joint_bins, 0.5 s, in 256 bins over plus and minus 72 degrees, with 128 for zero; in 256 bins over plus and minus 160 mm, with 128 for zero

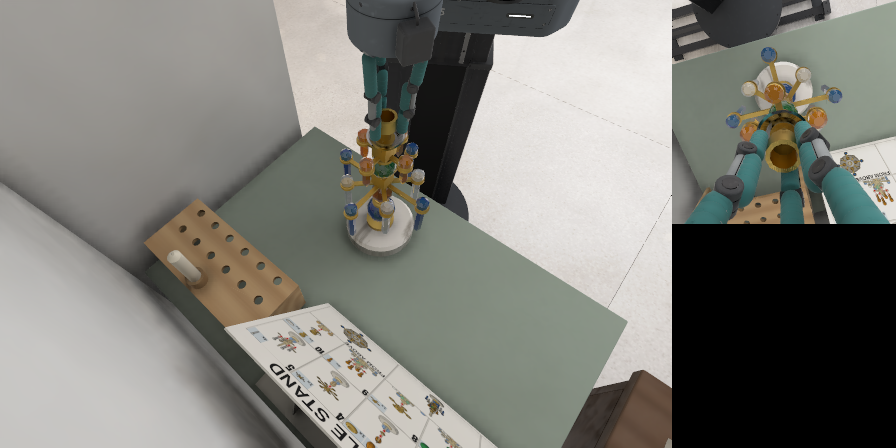R joints -23 58 4 136 -12 46 -46, 395 -73 308, 1 0 -100, 3 100 0, 31. Torso joints 879. Base. Camera 792 -33 706, -48 -17 -86, -21 97 -7

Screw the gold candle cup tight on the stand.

124 133 130 125 128 129 167 58 128 128 128 128
